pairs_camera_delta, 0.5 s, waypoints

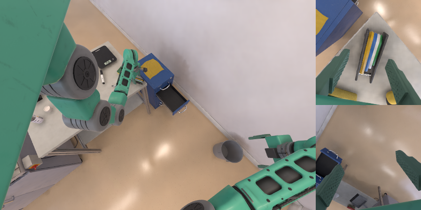R 435 205 509, 0 36 93, 7 93 -36, 104. L -167 -206 935, 0 37 93, -35 87 -34, 70. Base. Camera 1245, 0 -36 -93

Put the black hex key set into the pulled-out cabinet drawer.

R: position x=+0 y=+0 z=+0 | L: position x=+0 y=+4 z=+11 rotation rx=+0.2 ry=+0.0 rz=+0.0 grip=-40 | base forward=+0 left=+0 turn_left=+0.0
